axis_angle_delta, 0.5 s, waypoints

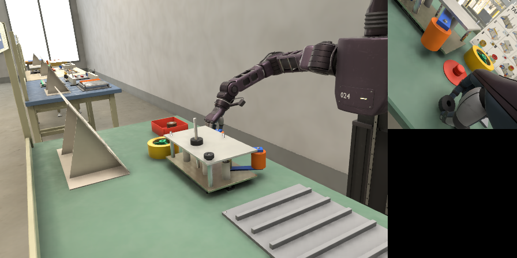R 358 -439 24, 0 0 -100, 98 19 0, 12, tips 12 22 104, 13 57 105, 6 36 59, -8 34 53, -17 32 48. Base. Camera 968 615 445, -42 -86 -30, -89 46 -7

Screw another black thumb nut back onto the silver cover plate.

position: 2.0 4.4 7.8; rotation: 0.00 -0.01 1.00 10.9; gripper: 0.0; thumb: 0.1 0.8 -0.2; index: 0.1 -0.8 -0.2; middle: 0.0 0.1 -0.5; ring: 0.0 0.0 -0.4; little: 0.0 0.1 -0.3
